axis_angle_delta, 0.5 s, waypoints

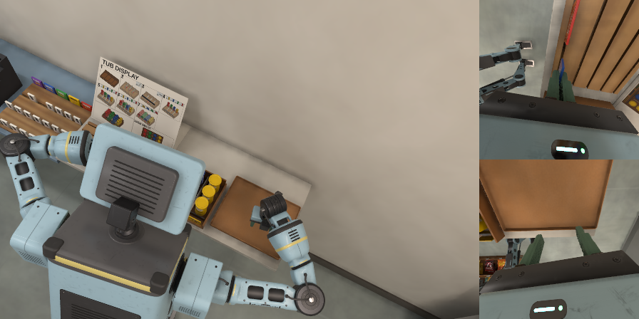R 356 -402 995, 0 -1 -100, 4 -100 1, 63. L 404 215 911, 1 0 -100, 99 -16 0, 3. Base. Camera -170 -263 2335, 50 2 -86, 28 -95 14

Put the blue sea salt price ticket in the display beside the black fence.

right position: 0.0 0.0 0.0
left position: -2.0 -9.7 3.8; rotation: 0.23 -0.97 0.01 3.5; gripper: 0.0
base: 0.0 0.0 0.0
